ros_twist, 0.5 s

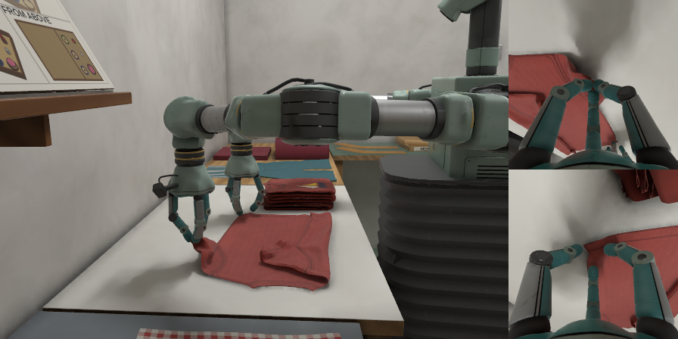R 592 -53 31, 0 0 -100, -82 57 0, 38, tips 0 -27 146, 24 13 146, -23 13 147. L 618 262 62, 0 0 -100, 98 18 -1, 2, tips 0 8 148, 8 -5 147, -8 -4 147. Base. Camera 305 1071 368, 22 -96 -20, -98 -22 -2

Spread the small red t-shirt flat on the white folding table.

right_twist: {linear: {x: 0.000, y: -0.001, z: -0.008}, angular: {x: 0.00, y: 0.00, z: -0.04}}
right_gripper: {position: 0.038}
right_thumb: {thumb_x: 0.000, thumb_y: 0.000, thumb_z: 0.000}
right_index: {index_x: 0.000, index_y: 0.000, index_z: 0.000}
right_middle: {middle_x: 0.000, middle_y: 0.000, middle_z: 0.000}
left_twist: {linear: {x: 0.000, y: 0.000, z: 0.000}, angular: {x: 0.00, y: 0.00, z: 0.00}}
left_gripper: {position: 0.027}
left_thumb: {thumb_x: 0.000, thumb_y: 0.000, thumb_z: 0.000}
left_index: {index_x: 0.000, index_y: 0.000, index_z: 0.000}
left_middle: {middle_x: 0.000, middle_y: 0.000, middle_z: 0.000}
cmd_vel: {linear: {x: 0.000, y: 0.000}, angular: {z: 0.000}}
